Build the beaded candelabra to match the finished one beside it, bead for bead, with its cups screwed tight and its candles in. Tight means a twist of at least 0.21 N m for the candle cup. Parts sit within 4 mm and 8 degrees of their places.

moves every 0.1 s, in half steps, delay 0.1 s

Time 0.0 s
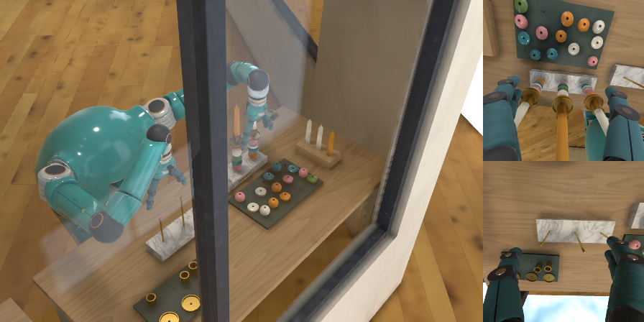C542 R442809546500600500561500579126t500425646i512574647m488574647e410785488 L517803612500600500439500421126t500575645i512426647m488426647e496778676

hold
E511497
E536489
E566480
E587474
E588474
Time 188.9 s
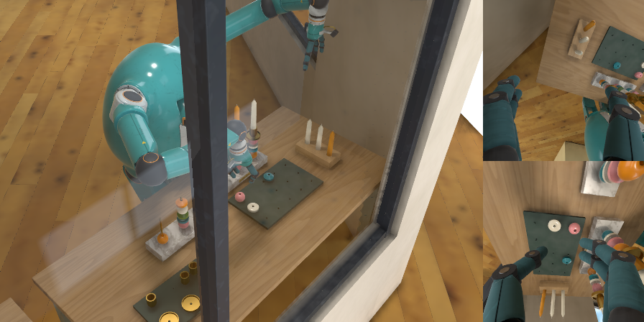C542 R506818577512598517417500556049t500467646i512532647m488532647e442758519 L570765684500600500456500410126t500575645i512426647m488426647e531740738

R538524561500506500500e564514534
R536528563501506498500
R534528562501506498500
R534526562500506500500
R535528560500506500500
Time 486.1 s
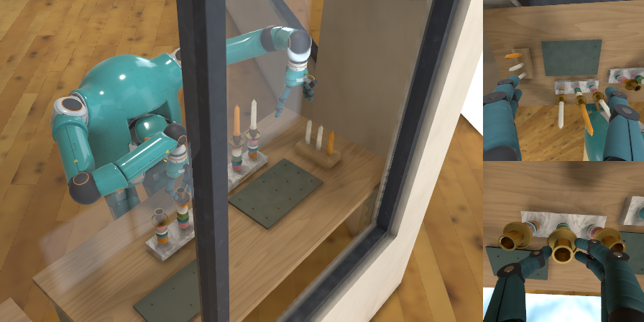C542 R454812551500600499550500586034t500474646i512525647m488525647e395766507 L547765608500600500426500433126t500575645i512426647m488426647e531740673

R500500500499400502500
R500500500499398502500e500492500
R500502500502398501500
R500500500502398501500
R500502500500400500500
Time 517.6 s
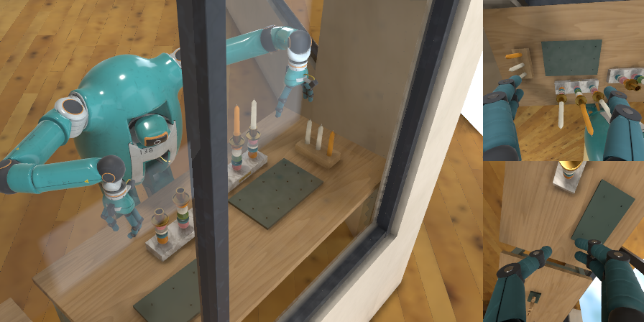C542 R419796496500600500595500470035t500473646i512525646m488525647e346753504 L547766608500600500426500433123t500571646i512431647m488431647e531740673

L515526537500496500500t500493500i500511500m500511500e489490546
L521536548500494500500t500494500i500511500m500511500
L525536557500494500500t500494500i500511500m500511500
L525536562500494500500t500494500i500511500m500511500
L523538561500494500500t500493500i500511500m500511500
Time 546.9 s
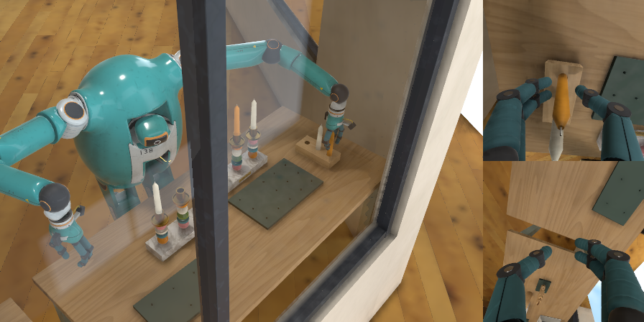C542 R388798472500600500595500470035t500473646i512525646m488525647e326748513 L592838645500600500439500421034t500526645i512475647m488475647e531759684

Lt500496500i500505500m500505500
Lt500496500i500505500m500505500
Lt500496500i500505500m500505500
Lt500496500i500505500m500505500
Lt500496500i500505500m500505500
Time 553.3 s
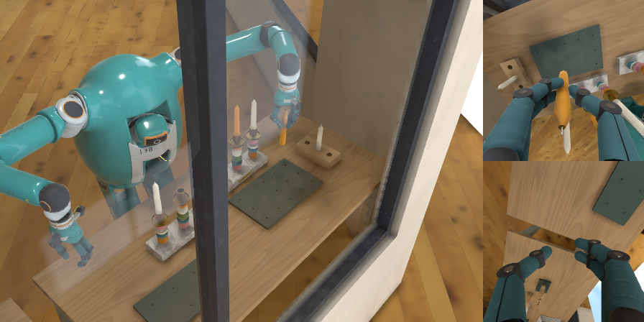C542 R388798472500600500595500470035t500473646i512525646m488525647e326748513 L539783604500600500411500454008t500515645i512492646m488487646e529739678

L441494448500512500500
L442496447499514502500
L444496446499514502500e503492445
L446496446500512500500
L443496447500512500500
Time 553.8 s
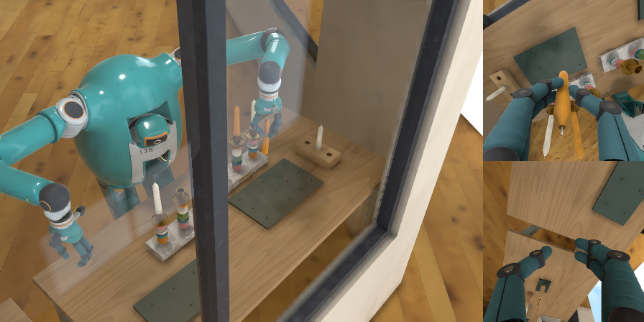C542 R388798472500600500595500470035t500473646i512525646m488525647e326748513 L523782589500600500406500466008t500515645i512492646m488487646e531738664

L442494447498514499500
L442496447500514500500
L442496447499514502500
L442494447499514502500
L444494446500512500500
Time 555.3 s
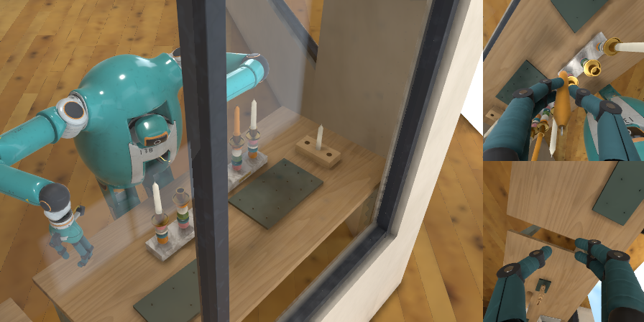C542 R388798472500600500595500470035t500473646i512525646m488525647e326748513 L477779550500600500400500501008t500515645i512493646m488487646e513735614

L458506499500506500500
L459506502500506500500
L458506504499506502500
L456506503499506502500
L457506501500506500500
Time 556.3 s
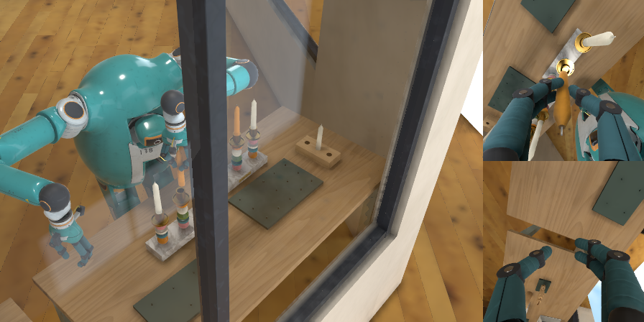C542 R388798472500600500595500470035t500473646i512525646m488525647e326748513 L455782550500600500401500513008t500515645i512493646m488487646e504734605

L489502499
L496500500
hold
hold
L500500500
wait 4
L500502500
L503504499
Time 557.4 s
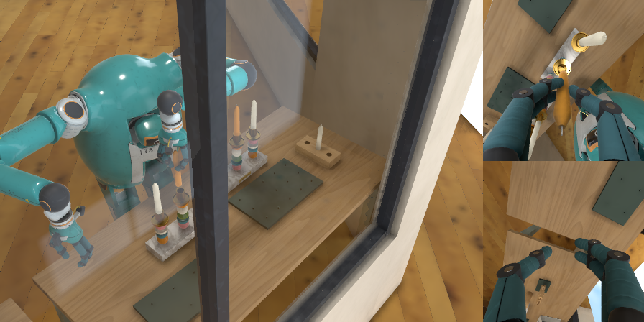C542 R388798472500600500595500470035t500473646i512525646m488525647e326748513 L453782550500600500401500514008t500515645i512493646m488487646e503734604

L503508499
L503508499
L503506499
L504506497
L504506497
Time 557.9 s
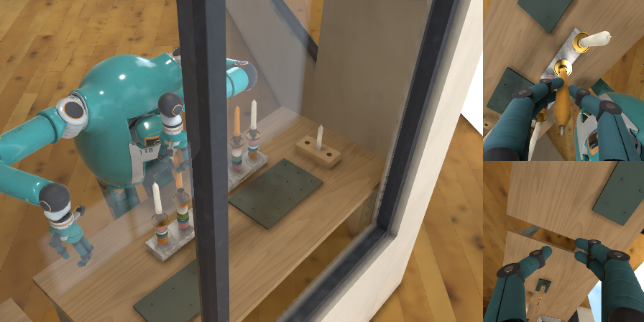C542 R388798472500600500595500470035t500473646i512525646m488525647e326748513 L453784550500600500401500514008t500515645i512493646m488487646e504735604

L501506498
L500506500
L502508501
L502508501
L502508501
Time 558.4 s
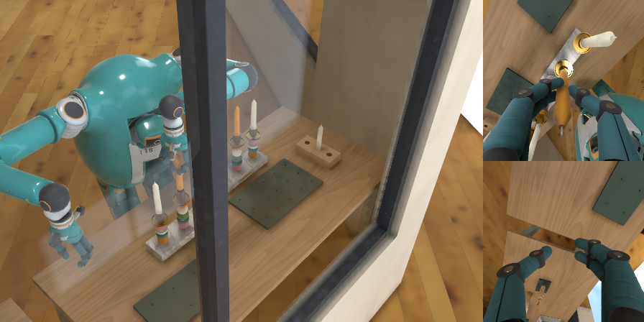C542 R388798472500600500595500470035t500473646i512525646m488525647e326748513 L454786550500600500401500514008t500515645i512493646m488487646e504736604

L500506500e502496501
L499508502
L499508502
L500506500
L500506500
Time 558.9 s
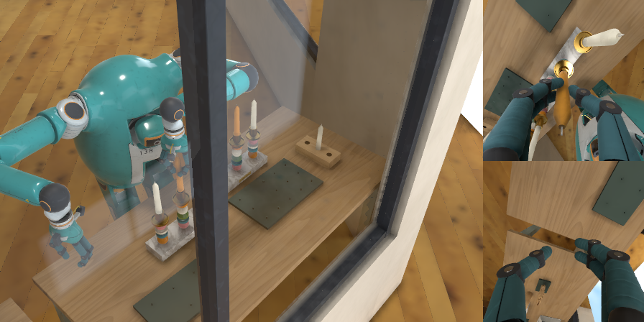C542 R388798472500600500595500470035t500473646i512525646m488525647e326748513 L454788550500600500401500514008t500515645i512493646m488487646e505737604

L498508499
L498508499
L500508500
L500506500
L500506500
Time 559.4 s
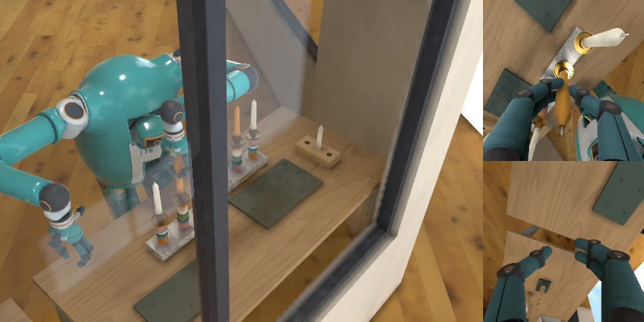C542 R388798472500600500595500470035t500473646i512525646m488525647e326748513 L454790550500600500401500514008t500515645i512493646m488487646e505738604

L500508500
L500508500
L498506499
L498506499
L500508500
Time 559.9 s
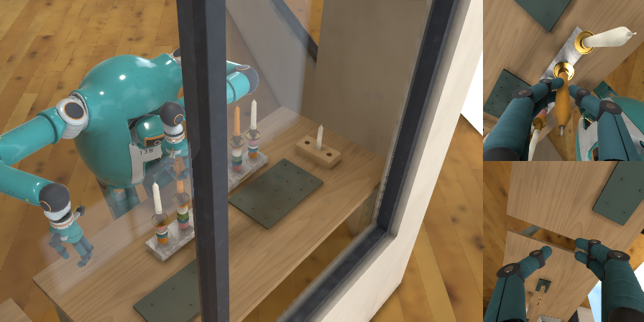C542 R388798472500600500595500470035t500473646i512525646m488525647e326748513 L454792550500600500401500514008t500515645i512493646m488487646e505739603

L502508501
L502506501
L500506500t500495498
L500506500
hold
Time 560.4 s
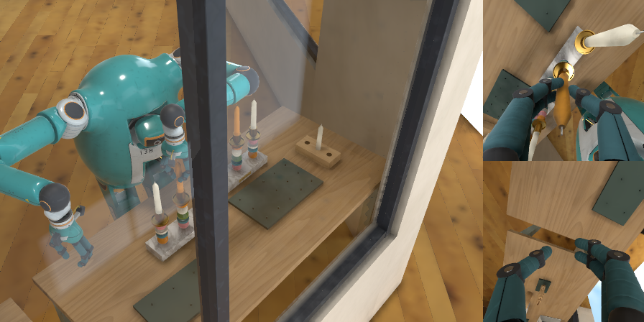C542 R388798472500600500595500470035t500473646i512525646m488525647e326748513 L454794550500600500401500514008t500515645i512493646m488487646e505740603

L500500500t500493498i500504498m500507497
Li500505498
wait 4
Lt500495498i500503499m500505498
Lt500498500i500501500m500502500
Lt500501500i500499500m500499500
Lt500502500i500498500m500498500
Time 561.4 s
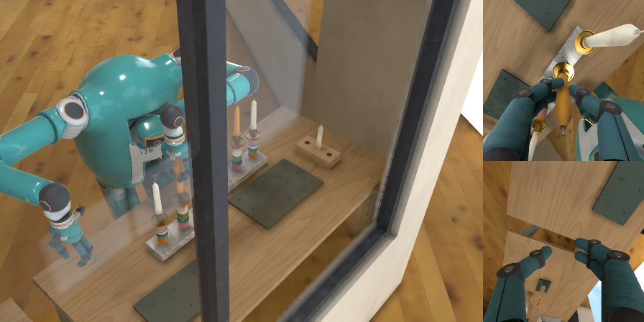C542 R388798472500600500595500470035t500473646i512525646m488525647e326748513 L454794550500600500401500514009t500516646i512493646m488487646e505740603

Lt500504500i500496500m500497500
Lt500505500i500494500m500495500
Lt500513500i500480500m500485501
Lt500514500i500480500m500484501
Lt500511500i500482500m500488501
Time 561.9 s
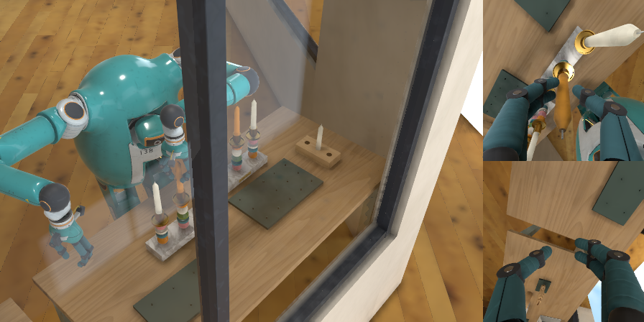C542 R388798472500600500595500470035t500473646i512525646m488525647e326748513 L454794550500600500401500514028t500525646i512482646m488478646e505740603

Lm500494500
hold
hold
Lm500499500
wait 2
L500494500
L500488500
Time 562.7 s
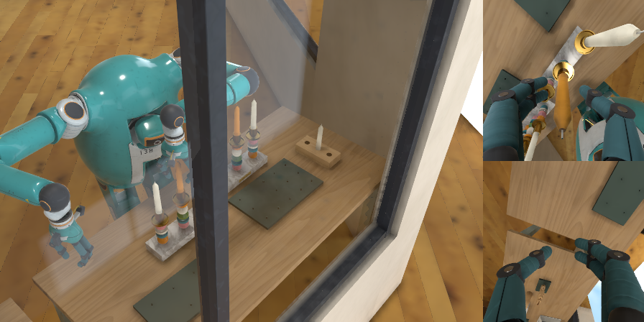C542 R388798472500600500595500470035t500473646i512525646m488525647e326748513 L454794550500600500401500514048t500533646i512468646m488468646e505740603

L501476498
L501466498
L500458500
L498452499
L498448499
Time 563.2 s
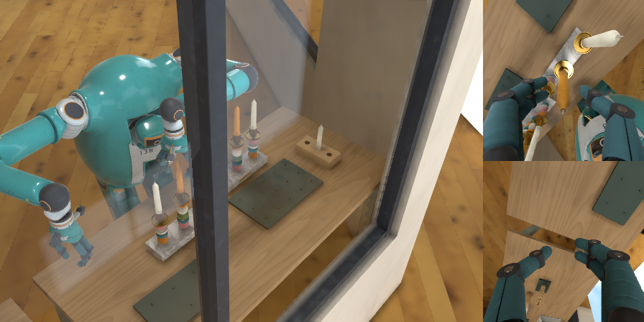C542 R388798472500600500595500470035t500473646i512525646m488525647e326748513 L454787550500600500401500514048t500533646i512468646m488468646e504736604

L500450500
L502452501
L504454500
L515460501500498500500
L527468500500494500500
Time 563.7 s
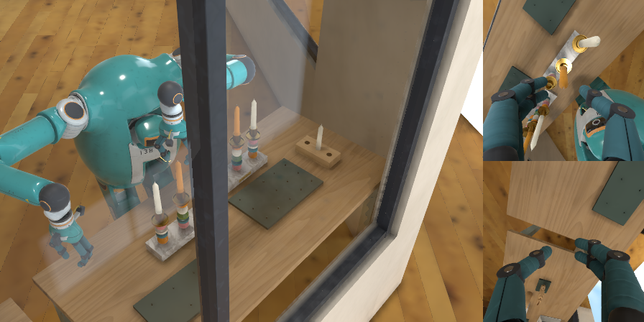C542 R388798472500600500595500470035t500473646i512525646m488525647e326748513 L454773550500600500401500514048t500533646i512468646m488468646e502729605

L548480502500490500500e515484523
L564488505500488500500e522476536
L573492505500486500500
L578496505500484500500
L576500509500482500500
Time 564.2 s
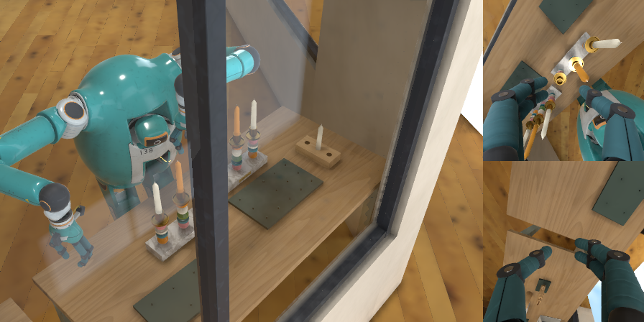C542 R388798473500600500595500470035t500473646i512525646m488525647e326748513 L468767550500600500400500504048t500533646i512468646m488468646e507725612

L575502515500484500500
L572504527500486500500
L564508538500486500500
L558512549501486498500e536502558
L557516553501486498500
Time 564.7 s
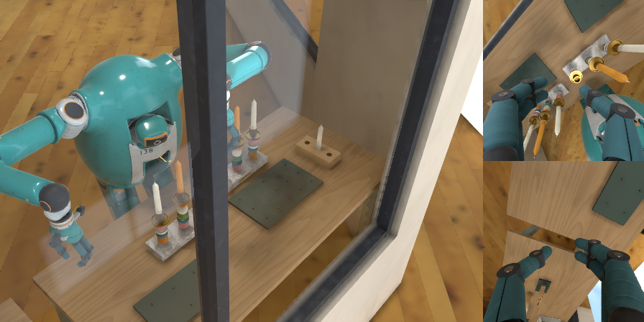C542 R388798472500600500595500470035t500473646i512525646m488525647e326748513 L488768556500600500401499489048t500533646i512468646m488468646e516728623

L556516554500486500500
L557514555500488500500
L558516553502488501500
L557516553502488501500
L555516556500486500500
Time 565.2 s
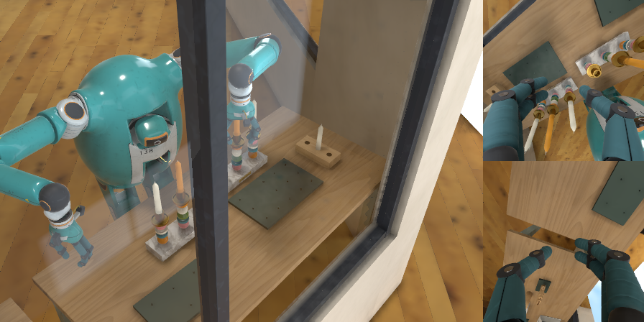C542 R388798473500600500595500470035t500473646i512525646m488525647e326748513 L504772571500600500403500477048t500533646i512468646m488468646e526730641

L556516559500486500500
L556514559501488498500e509504567
L557514557501488498500
L556514554500486500500
L556516554502486501500
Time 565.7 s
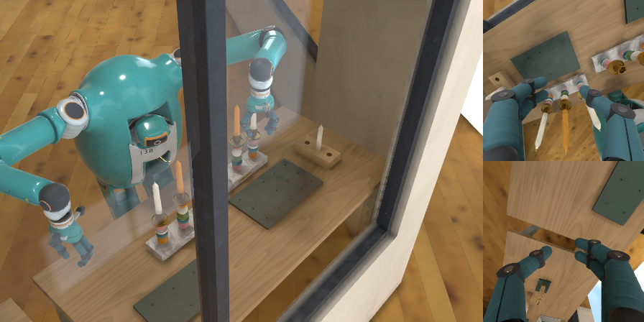C542 R388798473500600500595500470035t500473646i512525646m488525647e326748513 L519776587500600500406500465048t500533646i512468646m488468646e529733660

L556514554500488500500
L556514554500488500500
L556514554500486500500
L557516555501486498500
L557518555501488498500
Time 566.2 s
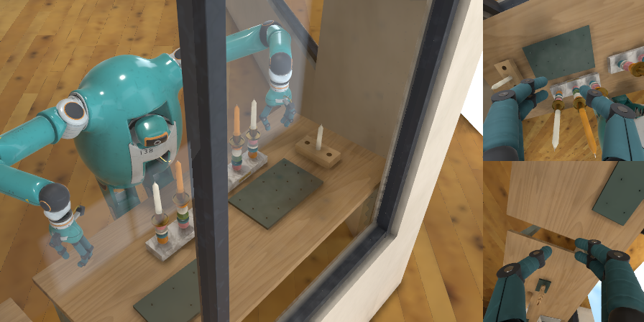C542 R388798473500600500595500470035t500473646i512525646m488525647e326748513 L535781602500600499412499453048t500533646i512468646m488468646e529736676

L557520557500488500500
L552524557500486500500e488500543
L550528556500486500500
L550528556500488500500
L549528558501488498500
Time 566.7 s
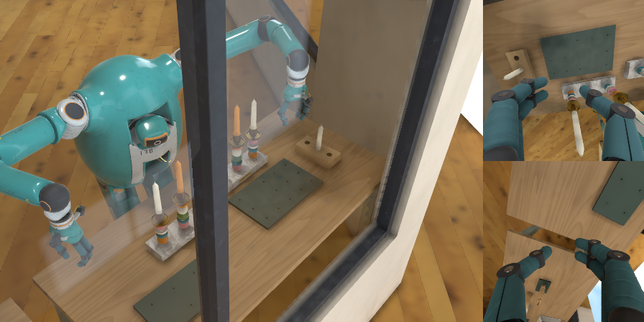C542 R388798473500600500595500470035t500473646i512525646m488525647e326749513 L550787618500600500418499442048t500533646i512468646m488468646e526738688

L548530557501486498500
L549530558500486500500
L550530556500488500500
L552530557500488500500
L552528557500486500500
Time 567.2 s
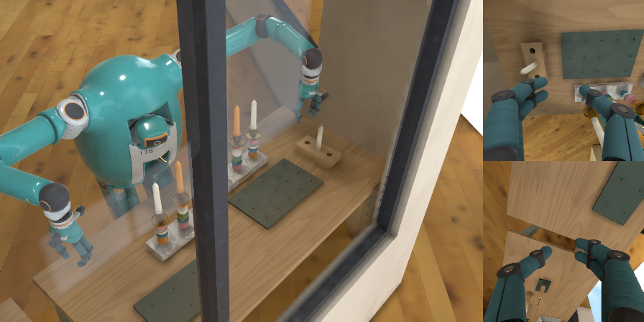C542 R388798472500600500595500470035t500473646i512525646m488525647e326748513 L564795634500600500426500433048t500533646i512468646m488468646e523739697

L548528555501486498500
L544530551501488498500
L541534547500490500500
L536540540500490500500
L529544532501492498500
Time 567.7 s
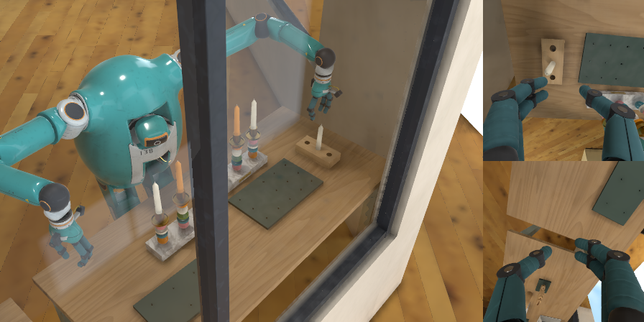C542 R388798472500600500595500470035t500473646i512525646m488525647e326748513 L577804649499600500434499425048t500533646i512468646m488468646e522741700

L520544523501494498500
L513538515
L507526508500498500500
L504516504
L502508501
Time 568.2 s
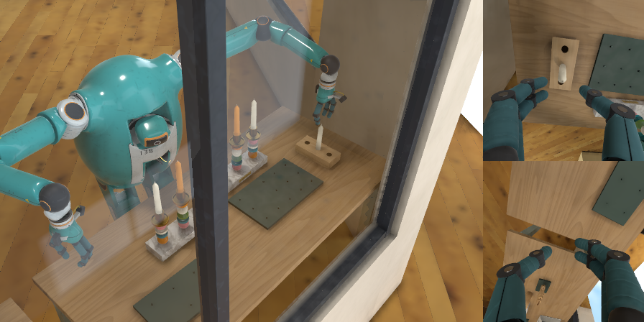C542 R388798472500600500595500470035t500473646i512525646m488525647e326748513 L582814654500600500438500421048t500533646i512468646m488468646e523744699

hold
hold
hold
L499502502
L499508502
L497514501
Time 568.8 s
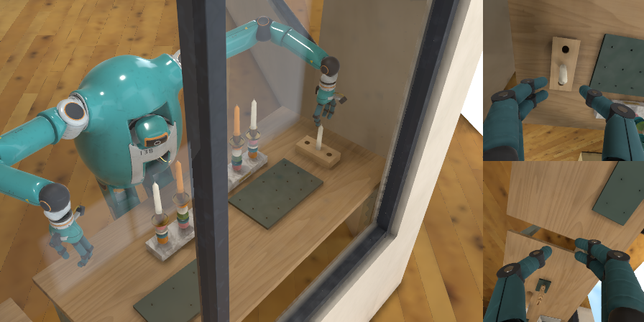C542 R388798472500600500595500470035t500473646i512525646m488525647e326748513 L582815655500600500438500421048t500533646i512468646m488468646e523744699

L498520499
L498526499
L497532501
L499534502
L499536502
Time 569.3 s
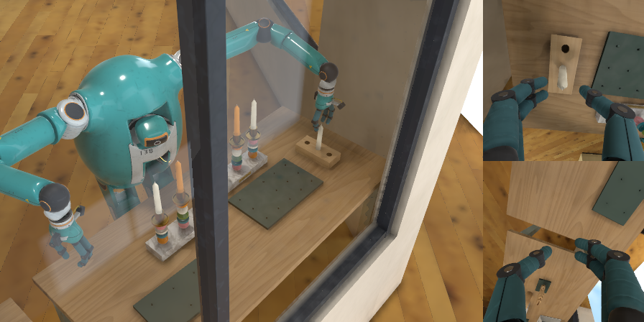C542 R388798472500600500595500470035t500473646i512525646m488525647e326748513 L581823655500600500438500421048t500533646i512468646m488468646e524746699

L500536500
L498536499
L498536499
L500534500
L502530501
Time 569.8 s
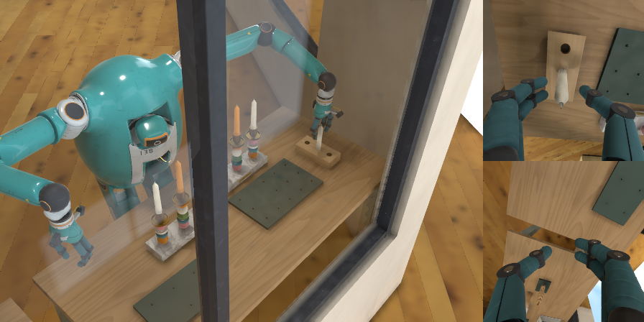C542 R388798472500600500595500470035t500473646i512525646m488525647e326748513 L581832655500600500438500421048t500533646i512468646m488468646e525749698

L500526500
L500518500
L500510500
L500504500
hold
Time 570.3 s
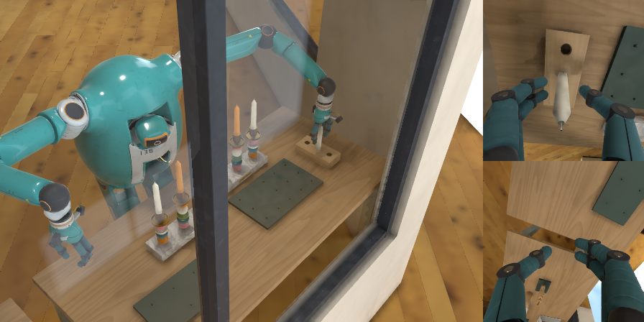C542 R388798472500600500595500470035t500473646i512525646m488525647e326748513 L581838655500600500438500421048t500533646i512468646m488468646e526751697

hold
Lt500495500i500505500m500505500
hold
Lt500495500
Lt500494500i500505500m500505500
Lt500494500i500505500m500505500
Lt500494500i500505500
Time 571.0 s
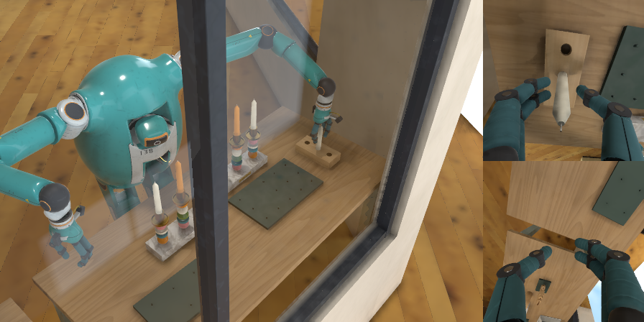C542 R388798472500600500595500470035t500473646i512525646m488525647e326748513 L581838655500600500438500421037t500528646i512473646m488473646e526751697

Lt500494500i500505500m500505500
Lt500494500i500505500m500505500
L500500500500498500500t500494500i500505500
Lt500494500i500505500m500505500
Lt500494500i500505500m500505500
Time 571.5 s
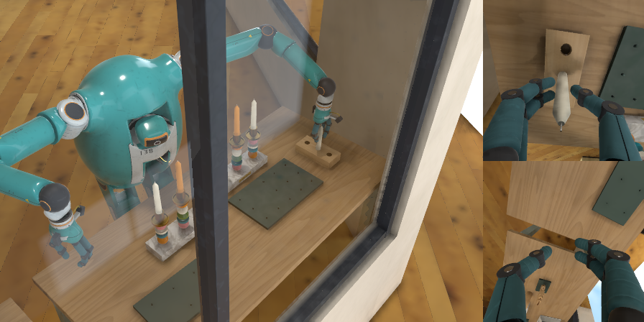C542 R388798472500600500595500470035t500473646i512525646m488525647e326748513 L581838655500600500439500421021t500519646i512480646m488480646e526751697

Lt500494500i500505500
Lt500494500i500505500m500505500
Lt500500499i500500499m500505500
Lt500498499i500502499m500501500
Lt500493497i500505498m500503498
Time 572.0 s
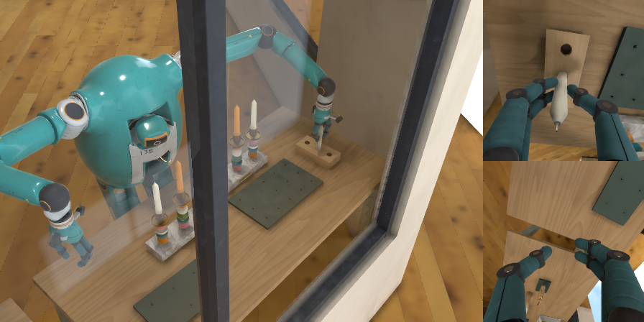C542 R388798472500600500595500470035t500473646i512525646m488525647e326748513 L581838655500600500439500421011t500513646i512484647m488485647e526751697

Lt500489496i500507498m500504498
hold
Lm500505498
Lt500492497
L502498501i500507498m500506498
